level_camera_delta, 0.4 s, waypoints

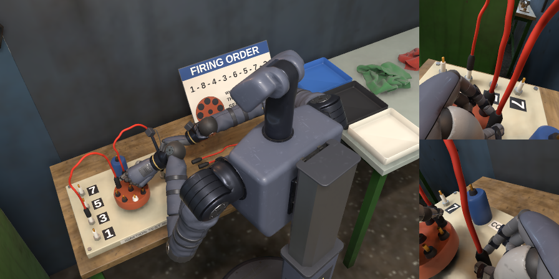R -244 1115 1026, -45 64 -62, -81 -1 58, 5, tips 19 35 123, 15 65 126, 7 45 63, -10 43 56, -22 42 51. L -366 1087 956, -61 66 45, 61 3 79, 6, tips 18 -33 123, 15 -63 125, 6 -45 62, -10 -43 56, -22 -42 51. Base. Camera 1218, -4 70 71, 100 6 0

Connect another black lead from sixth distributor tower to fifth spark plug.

R544480540505504496512t498490501i500504500m500501504r500497503l501497503 L516493485496520494508t498508501i499496500m500503504r500500504l501503503 B500500500
